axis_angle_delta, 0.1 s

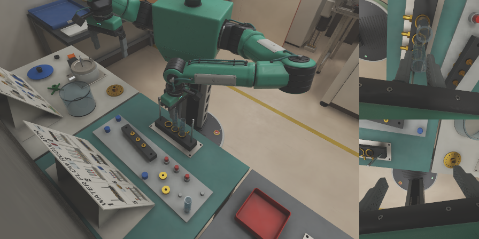R 481 -142 360, 0 0 -100, 0 -100 0, 110. L 487 122 146, 0 0 -100, 96 -29 0, 23. Camera 1052 388 826, -60 -26 -75, -42 91 2

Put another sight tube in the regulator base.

right position: 0.0 0.0 0.0; rotation: -0.99 0.06 0.11 0.1
left position: 0.1 0.1 -0.9; gripper: 0.0
